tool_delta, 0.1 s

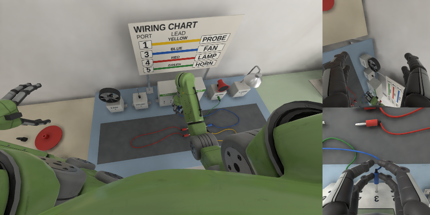R 120 722 351, 2 99 -14, -99 0 -16, 5, tips 19 -11 147, 18 10 147, -18 11 147, -18 -12 147. L -487 429 232, 1 71 71, 4 -71 70, 126, tips 18 74 147, 18 -74 147, -18 -74 147, -18 74 147. Base. Head -9 63. Camera 778, 0 89 45, 100 0 0

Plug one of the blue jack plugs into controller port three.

R496500500500500500501t500501500i500500500m500483493r500517492 L500500500 B500500500
